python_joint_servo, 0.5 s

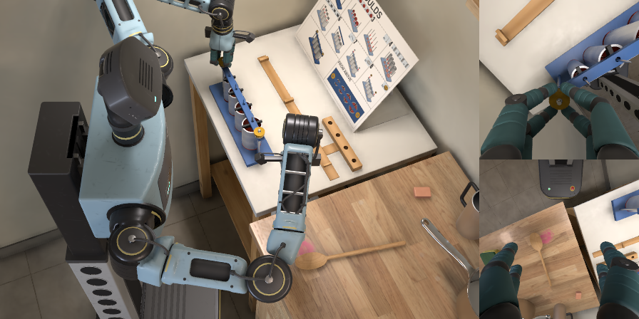R joints 85 17 -65 100 89 -114 -8, 411 -17 268, 0 0 -100, 0 100 0, 112, tips 19 -66 131, 19 66 131, -19 66 131, -19 -66 131. L joints 64 126 -78 131 -85 73 -97, 244 475 139, 0 0 -100, -22 -98 0, 2, tips 19 9 131, 19 -10 131, -19 -9 130, -19 11 131. Torso joints 772. Base. Camera 276 -747 1550, 1 53 -85, 100 -1 0
right.servo_j([1.481, 0.294, -1.142, 1.741, 1.549, -1.983, -0.148])
right.gripper.move(0.112)
right.move_thumb(0.019, -0.066, 0.131)
right.move_index(0.019, 0.066, 0.131)
right.move_middle(-0.019, 0.066, 0.131)
right.move_ring(-0.019, -0.066, 0.131)
left.servo_j([1.115, 2.198, -1.360, 2.287, -1.483, 1.275, -1.688])
left.gripper.move(0.002)
left.move_thumb(0.019, 0.009, 0.131)
left.move_index(0.019, -0.010, 0.131)
left.move_middle(-0.019, -0.009, 0.130)
left.move_ring(-0.019, 0.011, 0.131)
torso.move(0.772)
base.move(0.000, 0.000, 0.000)

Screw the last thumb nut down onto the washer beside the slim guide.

right.servo_j([1.481, 0.292, -1.142, 1.740, 1.549, -1.983, -0.147])
left.servo_j([1.142, 2.196, -1.378, 2.283, -1.487, 1.287, -2.867])
left.gripper.move(0.003)
left.move_thumb(0.018, 0.009, 0.131)
left.move_index(0.019, -0.009, 0.131)
left.move_middle(-0.019, -0.009, 0.131)
left.move_ring(-0.019, 0.009, 0.131)
